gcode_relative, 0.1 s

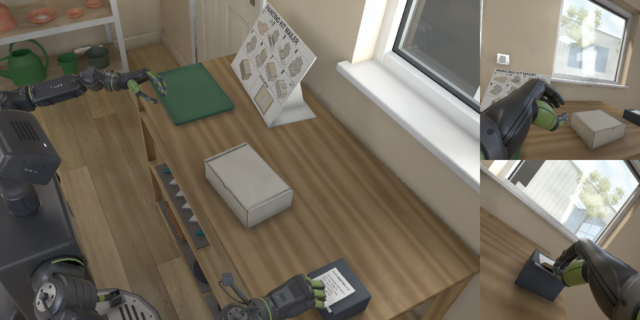R 543 -406 900, 71 -3 -71, 71 -2 71, 0, tips 15 41 123, 22 51 125, 4 54 124, -13 50 120, -28 51 109. L 445 315 1015, 40 -81 -43, -82 -10 -57, 18, tips 15 -30 124, 21 -63 126, 4 -63 126, -13 -64 122, -28 -66 109. Base. Camera 138 -763 1843, 35 61 -71, 88 -47 2

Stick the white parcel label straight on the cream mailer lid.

T1 G91 G1 X-6.4 Y1.2 Z15.7 A0.0 B-0.4 C0.2 S0.0
T1 M100 (ring) 0.3 1.5 1.3
T2 G91 G1 X0.0 Y0.0 Z0.0 A0.0 B0.0 C0.0 S17.8
